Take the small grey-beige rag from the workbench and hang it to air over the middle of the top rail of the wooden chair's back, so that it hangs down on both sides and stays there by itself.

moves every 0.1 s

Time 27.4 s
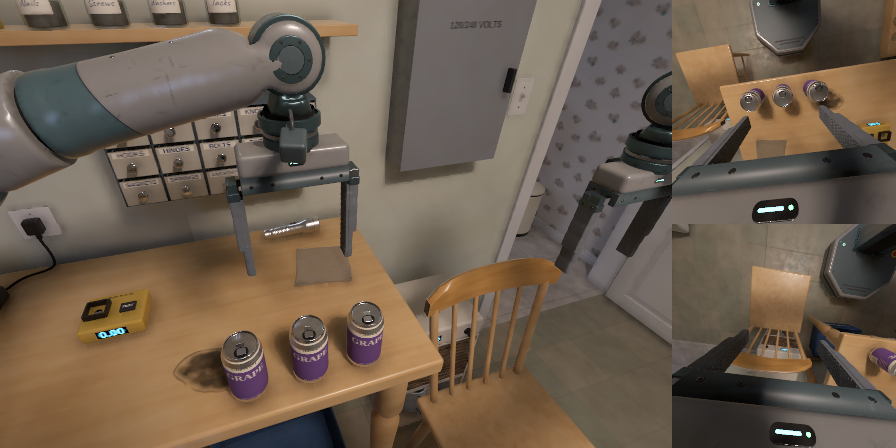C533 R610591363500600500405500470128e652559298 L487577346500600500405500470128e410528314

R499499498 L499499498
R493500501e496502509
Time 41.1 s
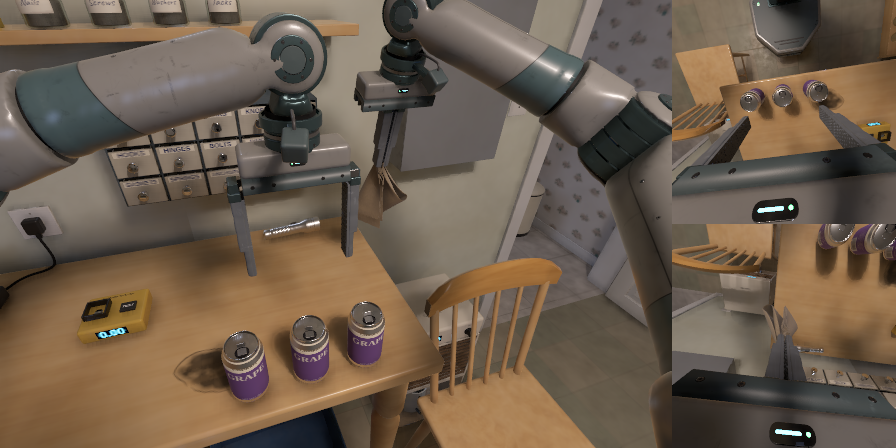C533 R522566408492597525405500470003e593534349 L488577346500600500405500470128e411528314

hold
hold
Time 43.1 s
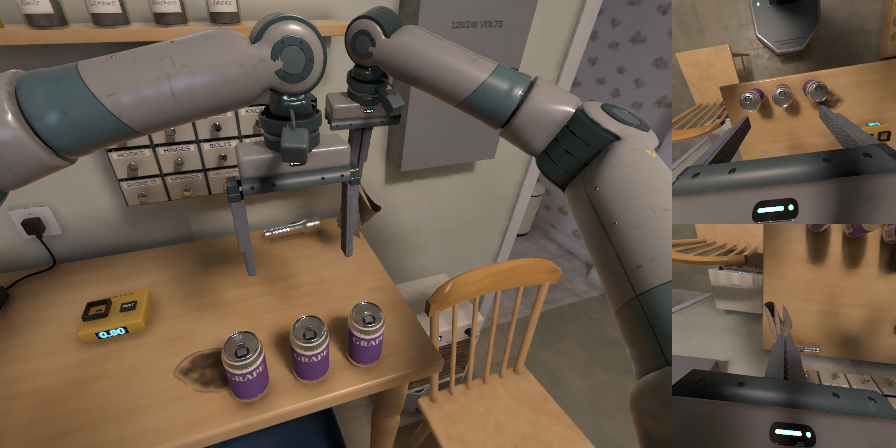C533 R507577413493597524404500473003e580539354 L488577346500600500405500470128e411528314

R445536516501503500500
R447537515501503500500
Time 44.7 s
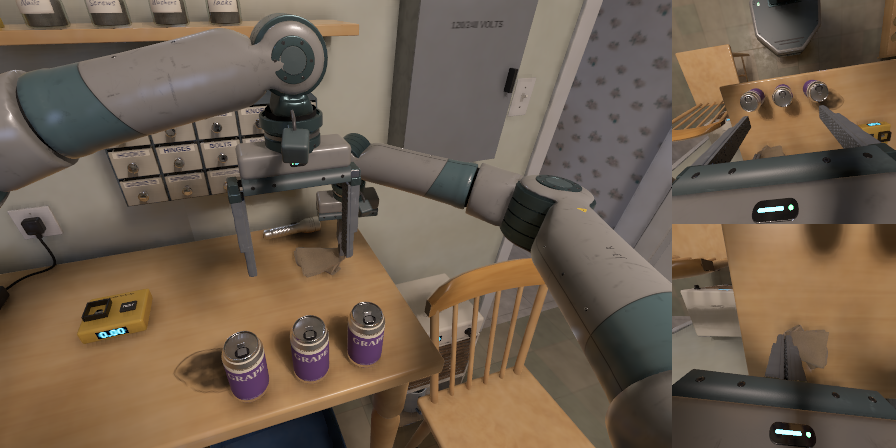C533 R505627414497599515402500482003e578564356 L488577346500600500405500470128e411528314

R522528473491503498500
R520525472491503498500
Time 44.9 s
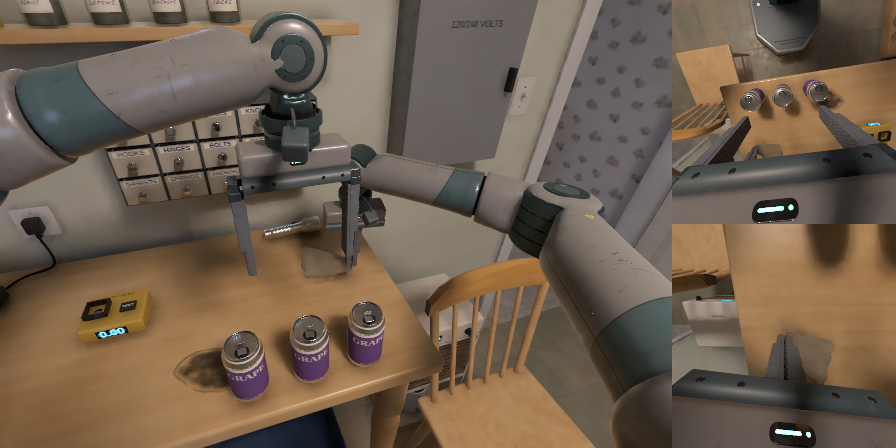C533 R510634409499600509401500484003e581566355 L488577346500600500405500470128e411528314

R518519474492502499500
R514513478494501499500
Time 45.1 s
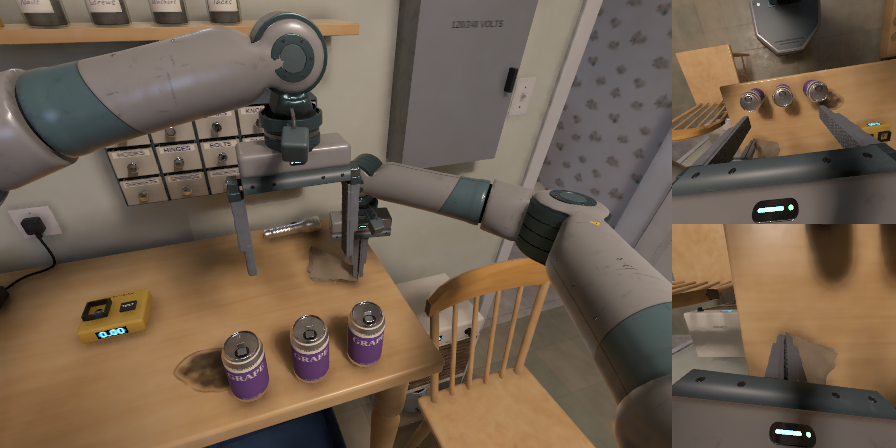C533 R514638404499600504401500486003e584569354 L488577346500600500405500470128e411528314

R509507485496501499500
hold
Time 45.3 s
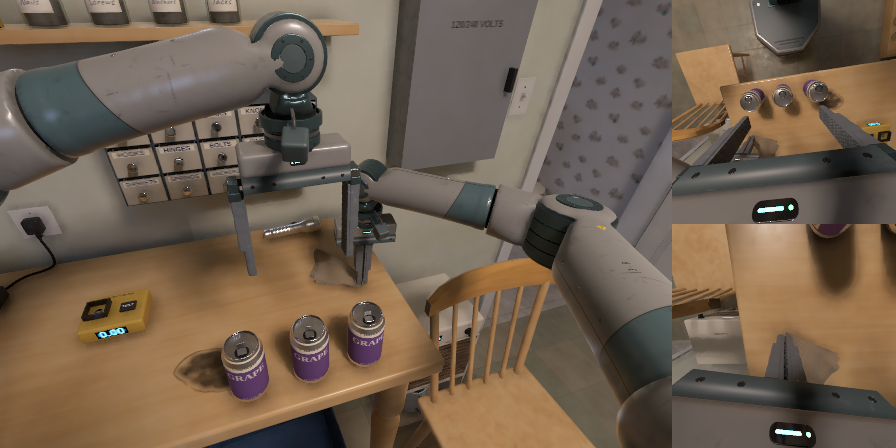C533 R516640401500600501401500486003e586570353 L488577346500600500405500470128e411528314

hold
R499499498500500500500
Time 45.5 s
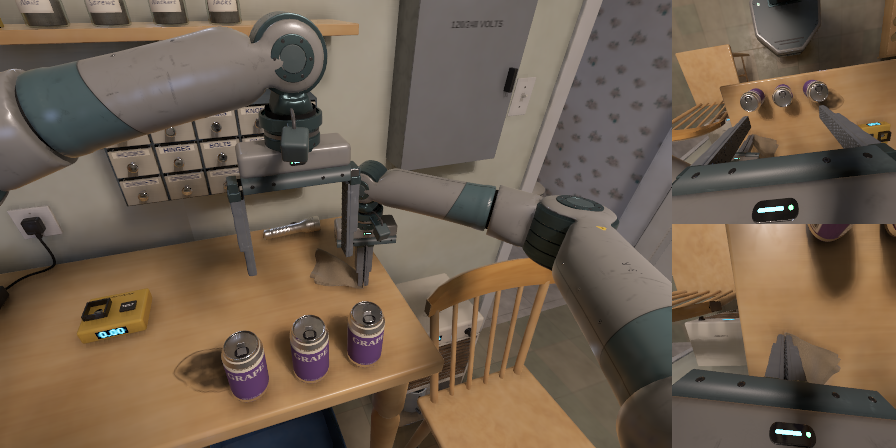C533 R516640401500600500401500487003e586570353 L488577346500600500405500470128e411528314

hold
hold
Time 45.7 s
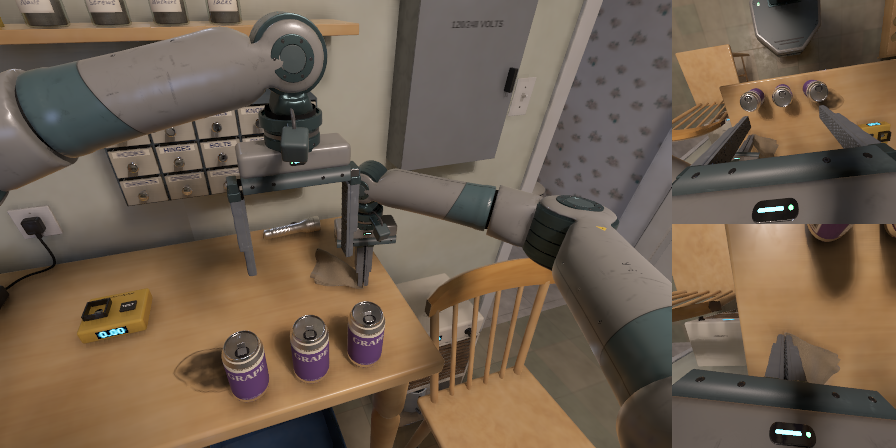C533 R516640401500600500401500487003e587570353 L488577346500600500405500470128e411528314

R500498499500500500537
hold
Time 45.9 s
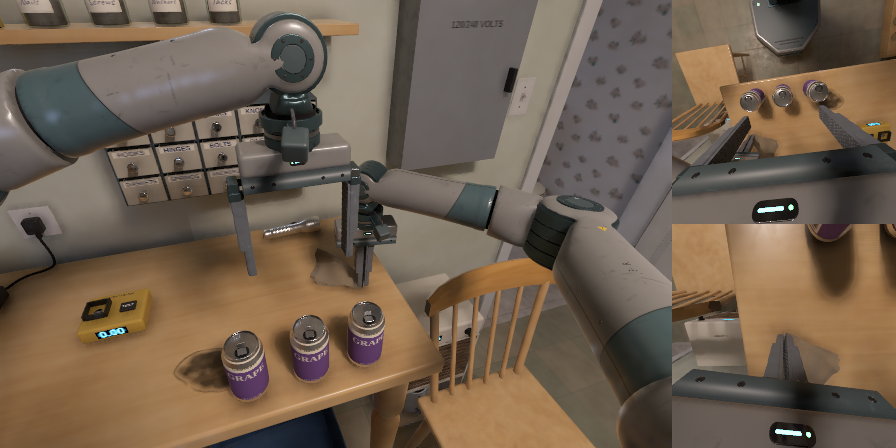C533 R516640401500600500401500487018e586570353 L488577346500600500405500470128e411528314

hold
hold
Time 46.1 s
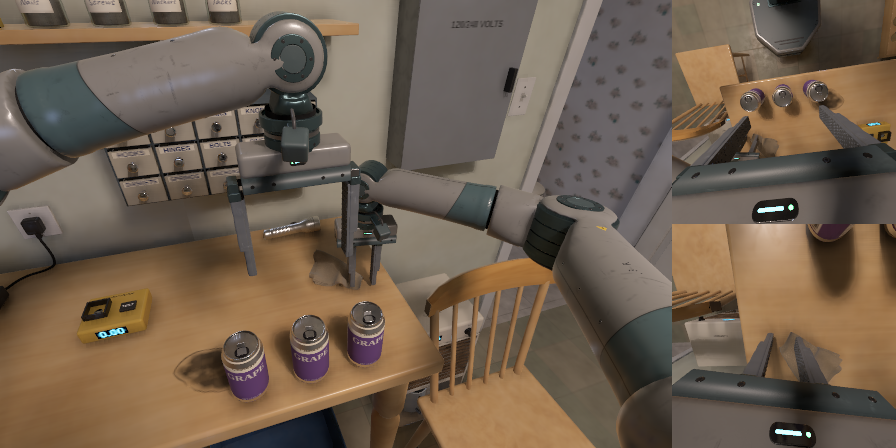C533 R516640401500600500401500487040e586570353 L488577346500600500405500470128e411528314

hold
R499497499
R499495499
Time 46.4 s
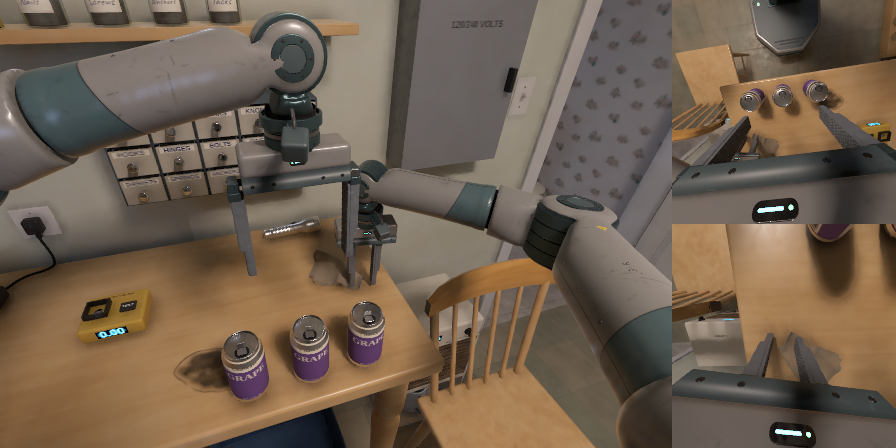C533 R516640401500600500401500487040e586570353 L488577346500600500405500470128e411528314

R499495499
hold
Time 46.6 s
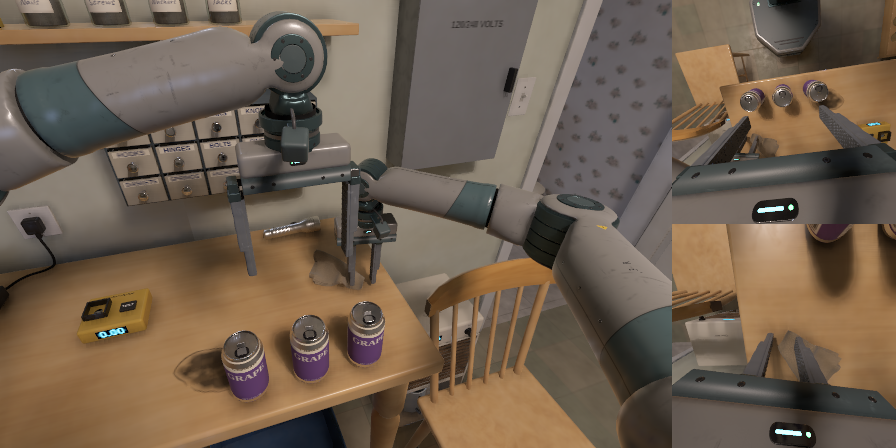C533 R516639401500600500401500487040e586570353 L488577346500600500405500470128e411528314

hold
R500498498
hold
R500498498500501500485
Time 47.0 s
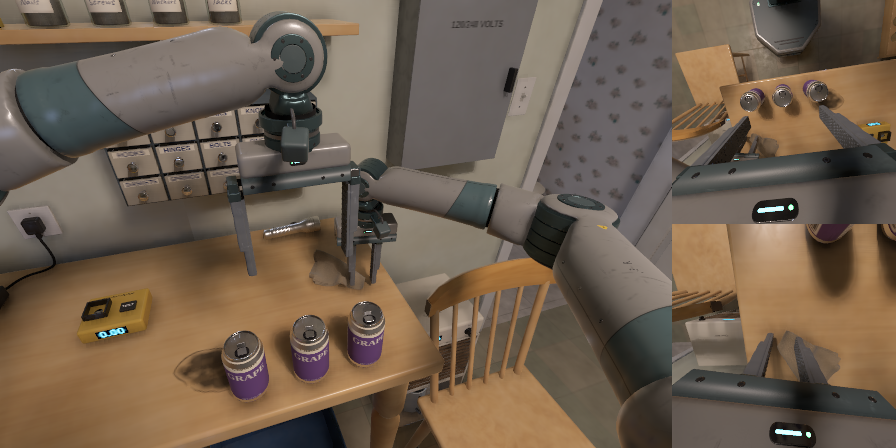C533 R516639401500600500401500487040e587570353 L488577346500600500405500470128e411528314

R499499498500503500500
R498499497500505500500
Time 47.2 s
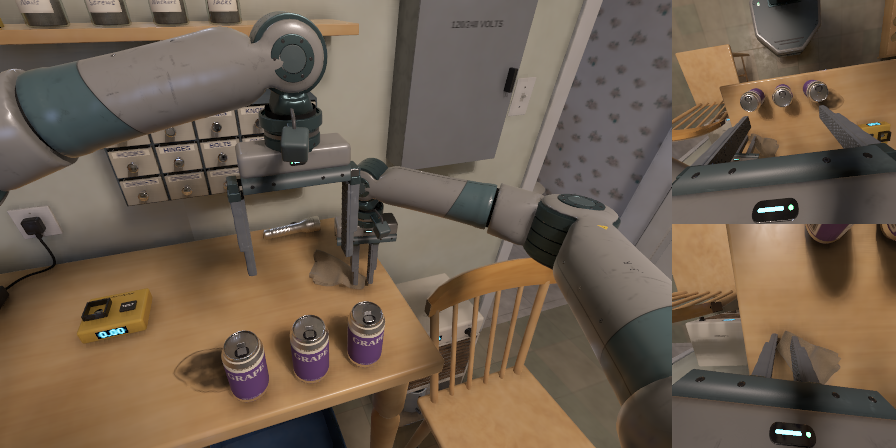C533 R516639401500600500401500488025e587570353 L488577346500600500405500470128e411528314

R498499496500507500500
R498498495500508500500
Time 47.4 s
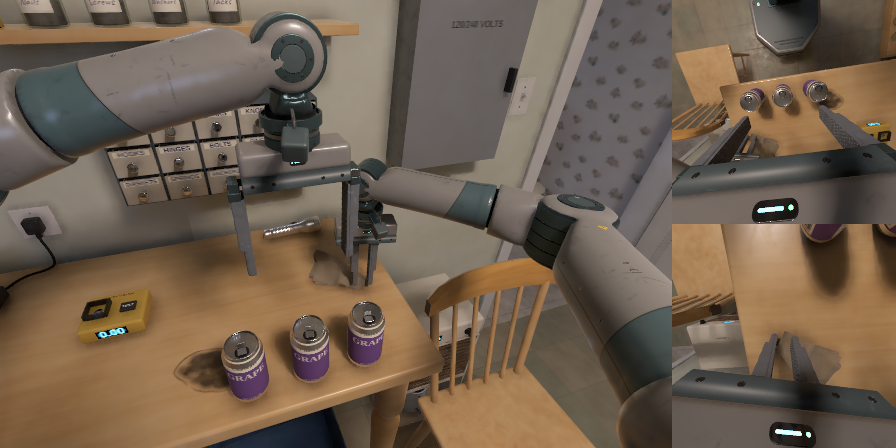C533 R516639400500600500400500492025e587570353 L488577346500600500405500470128e411528314

R499498495500509500500
R499499496501509500500
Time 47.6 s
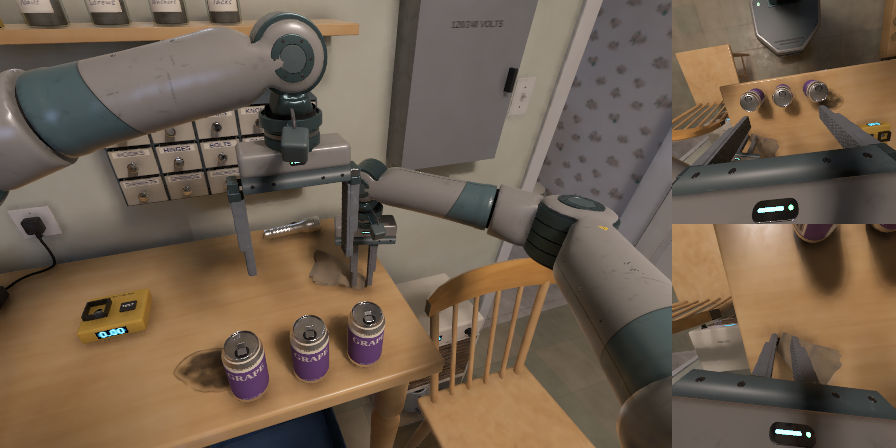C533 R515639399500600500400500497025e587570353 L488577346500600500405500470128e411528314

R498499496501509500500
R498499496500508500500
